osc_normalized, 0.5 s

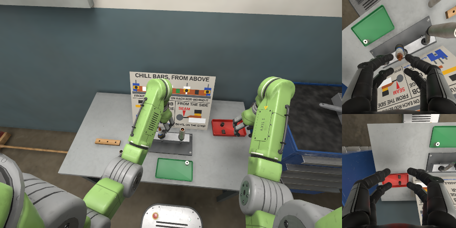R 464 -283 1042, 0 0 -100, -1 100 0, 35, tips 18 -26 146, 18 26 146, -18 26 146, -18 -25 146. L 494 81 983, 0 0 -100, 51 86 0, 24, tips 19 20 147, 18 -20 146, -18 -20 147, -18 20 147. Base. Head 5 55. Camera 105 5 1647, 57 5 -82, 9 -100 0

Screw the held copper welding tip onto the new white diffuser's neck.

[0.000, 0.000, 0.000, 0.000, 0.000, 0.000, 0.43, 0.000, 0.000, 0.000, 0.000, 0.000, 0.000, 0.000, 0.000, 0.000, 0.000, 0.000, 0.000, 0.014, 0.040, 0.000, 0.003, 0.000, 0.589, 0.61, 0.000, 0.000, 0.000, 0.000, 0.000, 0.000, 0.000, 0.000, 0.000, 0.000, 0.000, 0.000, 0.000, 0.000, 0.000, 0.000, 0.000]
